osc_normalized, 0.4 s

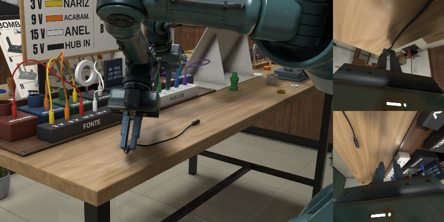R 501 20 115, 22 -43 -87, 89 45 0, 24. L 368 320 44, -28 53 -80, -89 -46 0, 10. Base. Camera -236 1018 385, 56 -78 -27, -81 -59 3

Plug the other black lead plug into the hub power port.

[0.083, 0.009, -0.206, 0.000, 0.000, 0.000, 0.56, 0.000, 0.000, 0.000, 0.000, 0.000, 0.000, 1.00, 0.000, 0.000, 0.000]
